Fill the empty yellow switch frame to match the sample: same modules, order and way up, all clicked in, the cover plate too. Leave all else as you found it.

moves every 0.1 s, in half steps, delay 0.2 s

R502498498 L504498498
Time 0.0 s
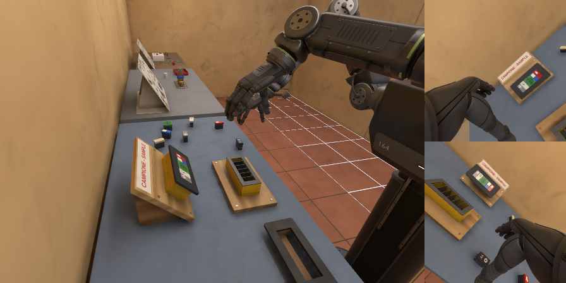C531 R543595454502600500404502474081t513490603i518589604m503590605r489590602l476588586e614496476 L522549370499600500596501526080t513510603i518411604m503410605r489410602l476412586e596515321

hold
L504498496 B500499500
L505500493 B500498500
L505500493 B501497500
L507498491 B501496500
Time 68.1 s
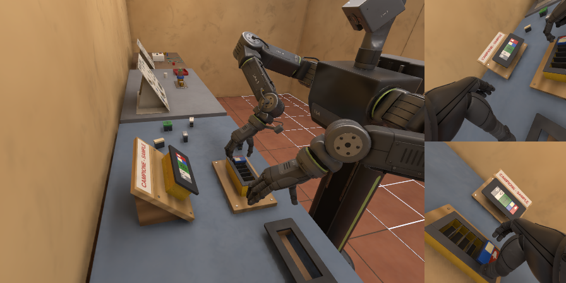C531 R527607409501600501404501473054t513505604i520572605m505572605r492533553l482533547e535529483 L536590341499600500599501485080t513510603i518411604m503410605r489410602l476412586e630544311

Rt500506500i500497500m500498500r500500502l500500502
Rt500502500
R502498502t500506500i500493500m500493500
Rt500510500i500488500m500488500
Rt500512500i500488500m500488500
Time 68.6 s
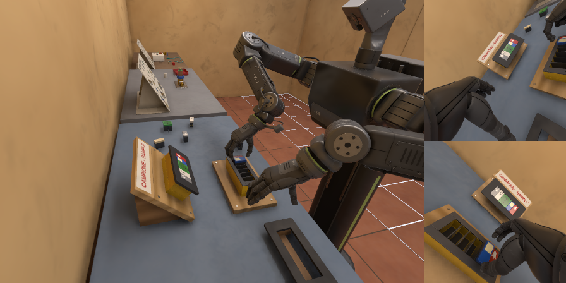C531 R527607409501600501404501473048t513509604i520570605m505571605r492533555l482533550e535529483 L536590341499600500599501485080t513510603i518411604m503410605r489410602l476412586e630544311

Rt500511500i500489500m500488500
Rt500510500i500489500m500489500
Rt500510500i500496500m500495500
Rt500504500i500495500m500495500
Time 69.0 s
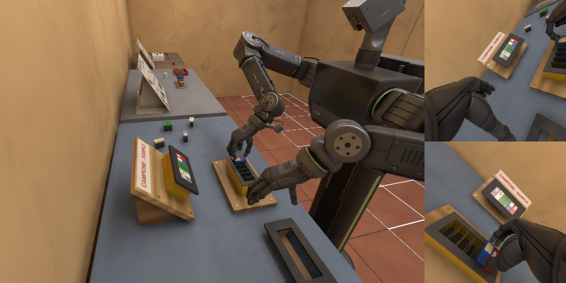C531 R527607409501600501404501473025t513520605i520557605m505558605r492533555l482533550e535529483 L536590341499600500599501485080t513510603i518411604m503410605r489410602l476412586e630544311

Rt500504500i500497500m500497500
Rt500504498i500497499m500497499
Rt501514495i499493498m500493497r500501498l500500498
Rt500503499i500499500m500499500r500501500l501500500
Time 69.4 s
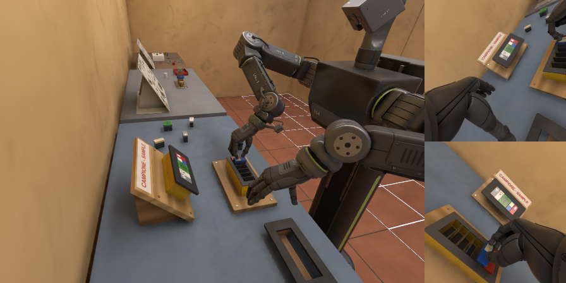C531 R527607409501600501404501473010t513528605i520550605m505550605r492533555l482533550e535529483 L536590341499600500599501485080t513510603i518411604m503410605r489410602l476412586e630544311

Rt501508498i499496499m500496499r500500499l500500499
Rt501511496i499494498m499495498r500500498l500500498
Rt499495502i501502501m500502501r500500501l500500501
hold
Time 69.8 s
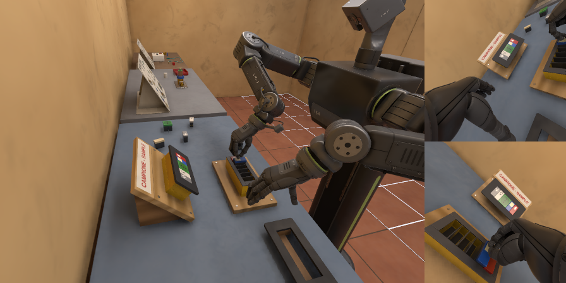C531 R527607409501600501404501473000t513535602i519546604m505546604r492534555l482533549e535529483 L536590341499600500599501485080t513510603i518411604m503410605r489410602l476412586e630544311

Rr500500502l500500502
Rt500496501
hold
hold
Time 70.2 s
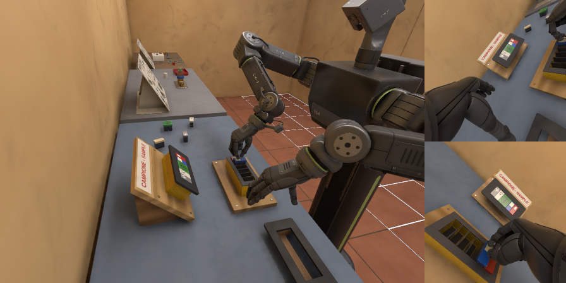C531 R527607409501600501404501473004t512532604i520548605m505548605r492534555l482533550e535529483 L536590341499600500599501485080t513510603i518411604m503410605r489410602l476412586e630544311

R500500502
R500502502
R500504502
R502506504
R502506504
R502506504e501500494
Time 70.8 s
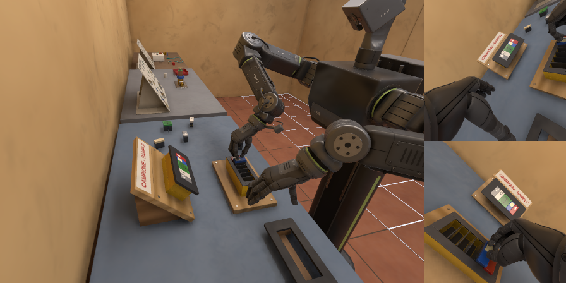C531 R527608409501600501404501473005t512530604i520548605m505548605r492534555l482533550e535529483 L536590341499600500599501485080t513510603i518411604m503410605r489410602l476412586e630544311

R502506502
R502508502
R502510502i500501500
R502514504
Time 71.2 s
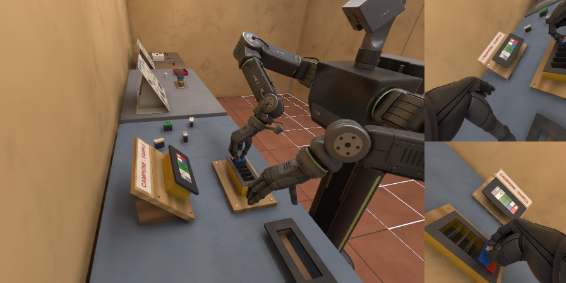C531 R527608409501600500404501473005t512530604i520548605m505548605r492534555l482533550e535529483 L536590341499600500599501485080t513510603i518411604m503410605r489410602l476412586e630544311

R502516504
R502516504
R502514502
R502514502t500499501
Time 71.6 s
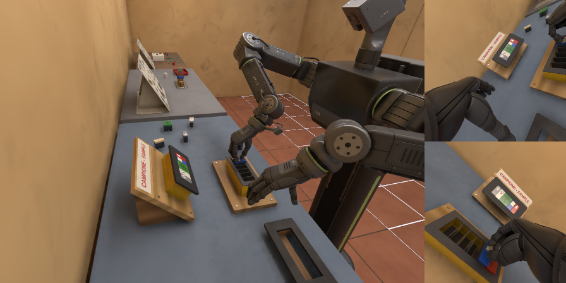C531 R527609409501600500404501473005t512531604i520548605m505548605r492534555l482533550e535529483 L536590341499600500599501485080t513510603i518411604m503410605r489410602l476412586e630544311

R504512502
R504512504m500501501
R502512504t500498501
R502512502
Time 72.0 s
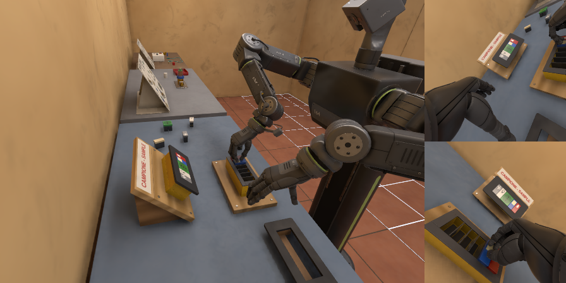C531 R527611409501600500404501473005t512531604i520549605m505548605r492534555l482533550e534530482 L536590341499600500599501485080t513510603i518411604m503410605r489410602l476412586e630544311

R500514502
Rt501496500
R500516502
Rt501495501
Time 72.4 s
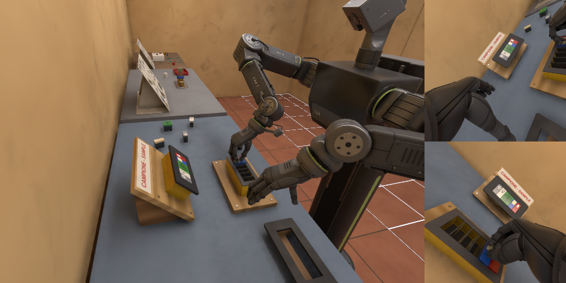C531 R527611409501600500404501473004t512532604i520549605m505549605r492534555l482533550e534531482 L537590341499600500599501485080t513510603i518411604m503410605r489410602l476412586e630544311

hold
R502514504t501497501m500501500
Rt501503499i499498499m500498499r500500499l501500499
Rt502508498i499496499m500496498r500500497l501500498
R502510504
R500500504t502510497i499495499m500496499l501500498
R501482506t501503498i500498499m500501500
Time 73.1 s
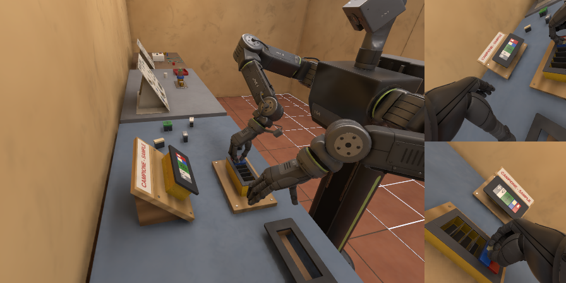C531 R527611409501600500404501473004t512531604i520548605m505546604r492534554l482533549e534531482 L536590341499600500599501485080t513510603i518411604m503410605r489410602l476412586e630544311

R499460510500498498500t499487502i501510501m500513502r500500501l500500501
R493448525500492498500t499472503i502524501m500520502r500500502e509466545
R484456552500482500500t499469503i500526501m500523502l500500502e511470575
R475472577500474500500i499519500m500520500r500500502l500500501e514480601
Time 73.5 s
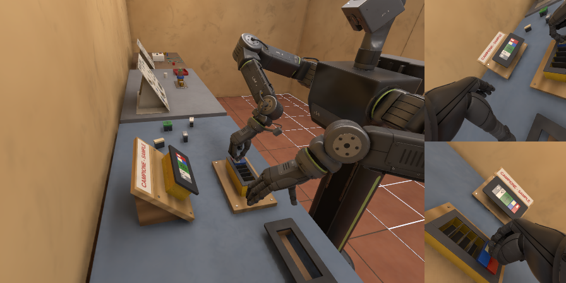C531 R527609410502600500404502473000t513536602i520547604m505547604r492534553l483533548e535529484 L536590341500600500599501485080t513510603i518411604m503410605r489410602l476412586e630544311

R466484590500470500500l500500501e518492617
R464490593500470500500
R465494595500470500500i500501500
R466496592500470500500
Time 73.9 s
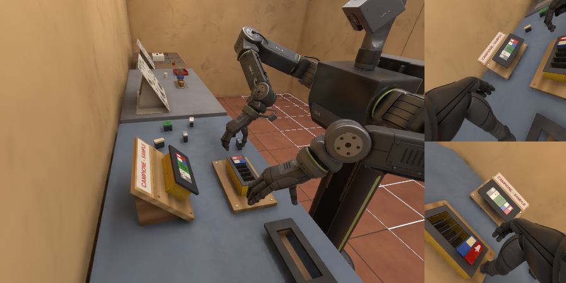C531 R524603418502600500407502463052t512507605i520573606m505571606r492534555l482533550e537525499 L536590341499600500599501485080t513510603i518411604m503410605r489410602l476412586e630544311

R468496592500470500500e538538618
R468496590500470500500e541552614
R466500590500470500500e544556606
R464500591500468500500e549552593
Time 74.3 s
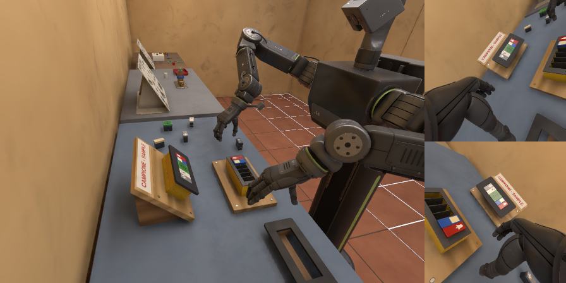C531 R516602436501600500416501445058t512504605i520574606m505575605r492534555l482533550e542528520 L536590341499600500599501485080t513510603i518411604m503410605r489410602l476412586e630544311

R464500591500468500500e549544577
R466498590500468500500
R466498590500468500500e547536557
R468500590502468502500e542538548
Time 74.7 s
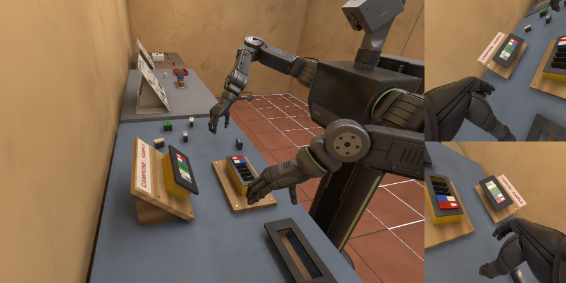C531 R510602451502600501428502431058t512504605i520574606m505575605r492534555l482533550e550537537 L536590341499600500599501485080t513510603i518411604m503410605r489410602l476412586e630544311

R468502592502468502500
R466504592502468500500
R467504594500468500500
R466504592500466500500
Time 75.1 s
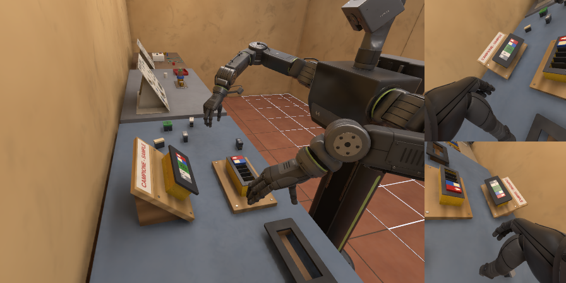C531 R504602466501600501442502418058t512504605i520574606m505575605r492534555l482533550e558543547 L536590341499600500599501485080t513510603i518411604m503410605r489410602l476412586e630544311

R468506592500466502500
R470508590500466502500
R470506590500468500500
R470508590500468500500
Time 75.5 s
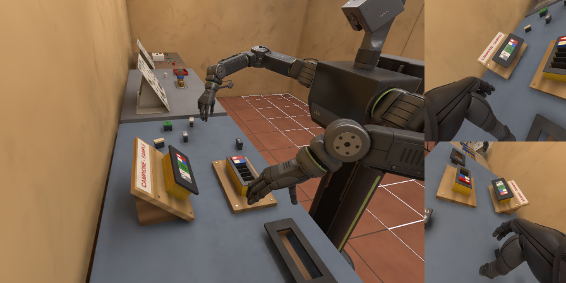C531 R498603482502600501459502409058t512504605i520574606m505575605r492534555l482533550e562548551 L536590341499600500599501485080t513510603i518411604m503410605r489410602l476412586e630544311

R470510590502468500500e484504488
R474512586502468502500e476500483
R477512579502472502500
R480510567502476502500
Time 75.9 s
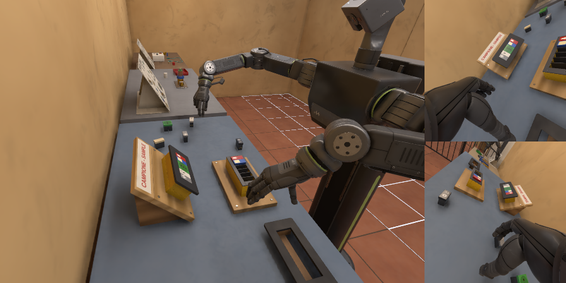C531 R493604498501600501477501403058t512504605i520574606m505575605r492534555l482533550e561550550 L536590341499600500599501485080t513510603i518411604m503410605r489410602l476412586e630544311

R480508555502480500500
R481506543502482500500
R486506532500486500500
R490504519
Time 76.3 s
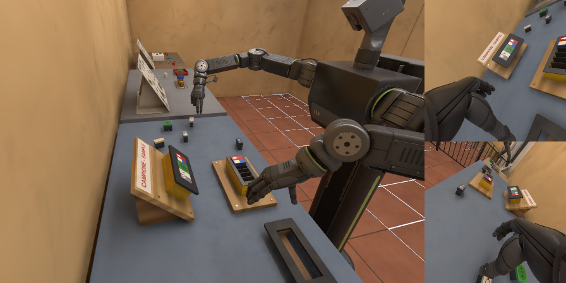C531 R488606511501600501492501400058t512504605i520574606m505575605r492534555l482533550e557550547 L536590341499600500599501485080t513510603i518411604m503410605r489410602l476412586e630544311

R497502510
hold
hold
hold
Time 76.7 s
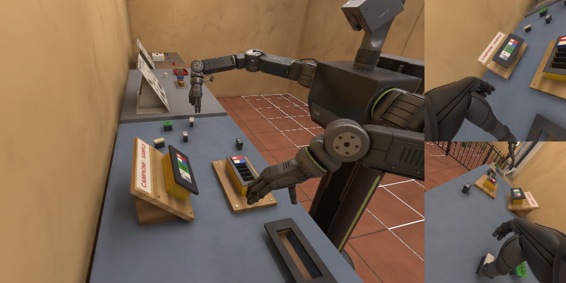C531 R486607515501600501499501400058t512504605i520574606m505575605r492534555l482533550e554551545 L536590341499600500599501485080t513510603i518411604m503410605r489410602l476412586e630544311

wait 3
R502498498
hold
hold
B501496503
B503486514
R502500502 B506472529
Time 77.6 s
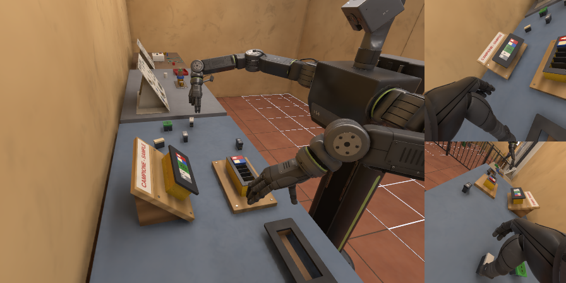C531 R486608515501600501498501400058t512504605i520574606m505575605r492534555l482533550e554551544 L536590341499600500599501485080t513510603i518411604m503410605r489410602l476412586e630544311

B509459544
B511449554
B513444559
B514444559
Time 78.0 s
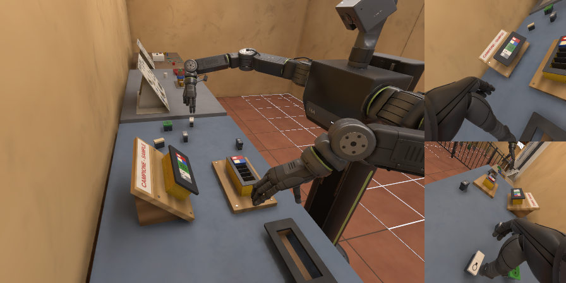C531 R476607512500600502506502400058t512504605i520574606m505575605r492534555l482533550e542551547 L540590342499600501600501492080t513510603i518411604m503410605r489410602l476412586e634544320

B513448555
B510456547
B507468534
B504483519
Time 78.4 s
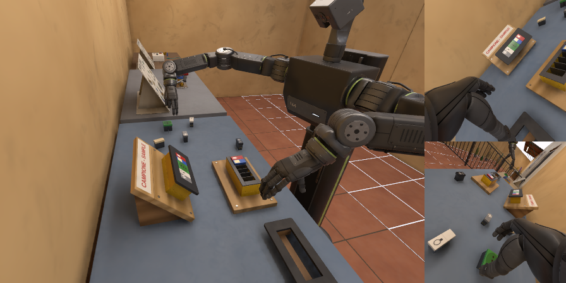C531 R454608505501600501522501403058t512504605i520574606m505575605r492534555l482533550e514551550 L545590349500600500600500509080t513510603i518411604m503410605r489410602l476412586e643544342

hold
hold
hold
hold
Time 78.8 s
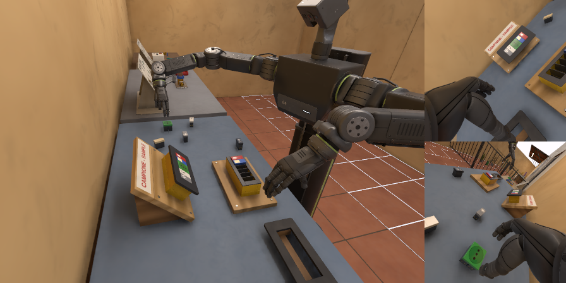C531 R446608500500600501529501404058t512504605i520574606m505575605r492534555l482533550e503551549 L547590350500600500599500515080t513510603i518411604m503410605r489410602l476412586e646544350

hold
hold
hold
hold
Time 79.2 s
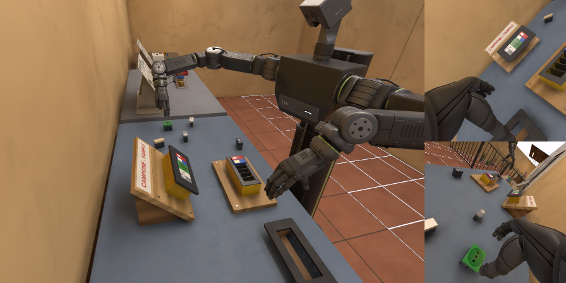C531 R447608500500600501529501404058t512504605i520574606m505575605r492534555l482533550e503551549 L548590350499600500599501515080t513510603i518411604m503410605r489410602l476412586e646544350

R504502501m500499500
R504510503t501503500i500498500m500497500
R504520503t500500499i500499500m500499500
R504526503t500504500i500498500m500497500
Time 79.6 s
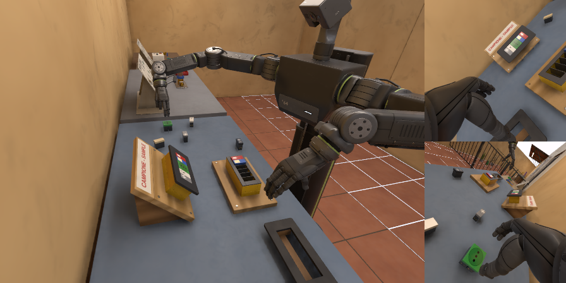C531 R447608500500600501529501404058t512504605i520574606m505575605r492534555l482533550e503551549 L548590350499600500599501515080t513510603i518411604m503410605r489410602l476412586e646544350

R504532501t500498500i500501500m500501500
R504536499
R504538501t500498500
R504536503
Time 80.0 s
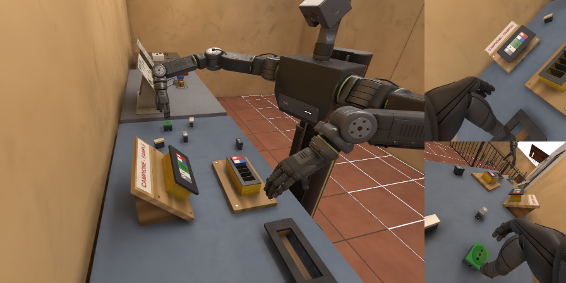C531 R447612501500600501529501404053t513507605i520573606m505572605r492534555l482533550e503553549 L547590350499600500599501515080t513510603i518411604m503410605r489410602l476412586e646544350

R504532503
R504530501
R502524500
R502520502
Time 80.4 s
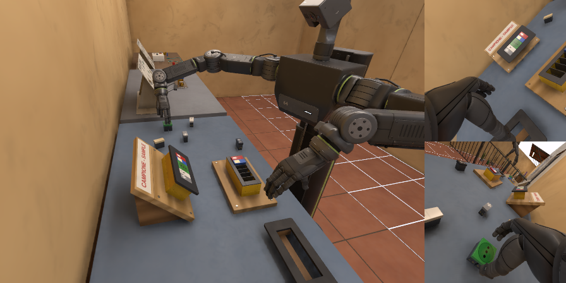C531 R447619501500600501529501404057t512505605i520574606m505574605r492534555l482533550e503555548 L547590350499600500599501515080t513510603i518411604m503410605r489410602l476412586e646544350

R502512502
R502508500
hold
hold
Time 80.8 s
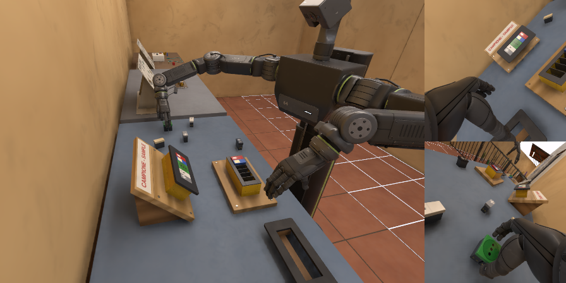C531 R447622501500600501529501404057t512505605i520574606m505574605r492534555l482533550e502557547 L547590350499600500599501515080t513510603i518411604m503410605r489410602l476412586e646544350

hold
Rt500502500m500499500
Rt500507500i500497500m500496500r500500499l500500499
Rt500503500i500496500m500495500r499500500l500501500
Rt500503500m500495500r500500501
Rt500503500i500496500m500495500r500500501l500500501
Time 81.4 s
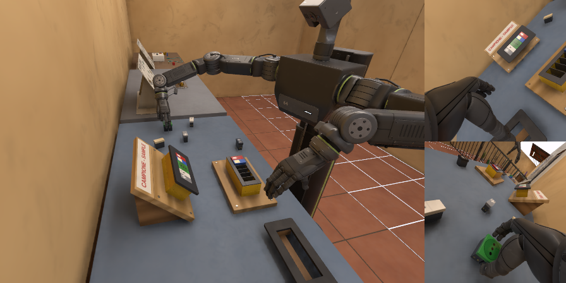C531 R447623501500600501529501404054t513507605i520574606m505573605r492534555l482533550e502557547 L548590350499600500599501515080t513510603i518411604m503410605r489410602l476412586e646544350

Ri500496500m500495500
Rt500503500i500496500m500495500
Rt500504500i500495500m500495500
Rt500499500i500495500m500501500
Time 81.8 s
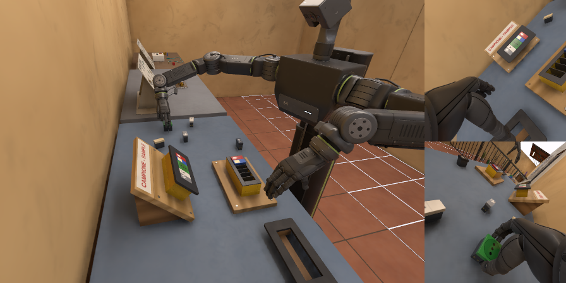C531 R447623501500600501529501404044t513511605i520569606m505567605r492534556l482533550e502557547 L548590350499600500599501515080t513510603i518411604m503410605r489410602l476412586e646544350

Ri500495500m500501500
Rt500504499i500498499m500497499
Rt501515498i500495499m500492498r500500498l500500498
Rt502525495i499491498m500488497l501500498
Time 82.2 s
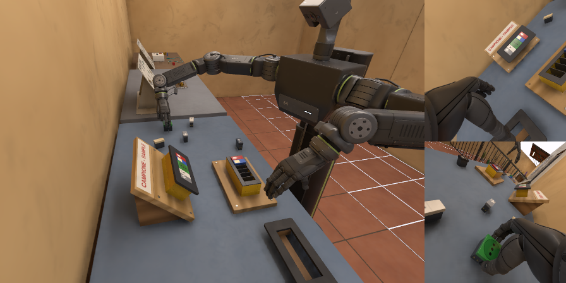C531 R447623501500600501529501404043t513510605i520564606m505566605r492534556l482533550e502557547 L548590350499600500599501515080t513510603i518411604m503410605r489410602l476412586e646544350

Rt502525495i499489498m500488497r500500497
Rt502525494i499487497m500487496l501501498
Rr500500498l501500498
Rr500500498
Ri499488498r500500498l500500498
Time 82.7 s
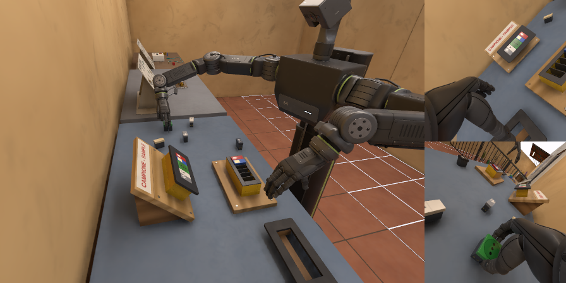C531 R447623501500600501529501404039t513513604i520564605m506564605r492534553l483533548e502557547 L547590350499600500599501515080t513510603i518411604m503410605r489410602l476412586e646544350

hold
Rr500500498l500500498
R504492501
R504482501r500500498l500500498
